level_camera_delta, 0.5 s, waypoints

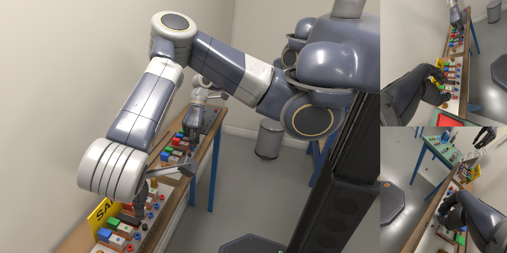R 34 528 758, 0 100 1, -29 1 -96, 6, tips 15 35 124, 24 54 126, 6 58 125, -11 43 56, -22 42 51. L -101 402 325, 0 100 0, 24 0 -97, 27, tips 15 -26 124, 24 -67 125, 6 -67 125, -10 -40 66, -21 -39 59. Base. Camera 581, 1 52 85, 100 -2 0

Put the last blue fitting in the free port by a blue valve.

R500509499502500500494t500512496i499496499m500493497r500500500l501500500 L500500500500500500501t500500500r500500499l500500500 B500500500
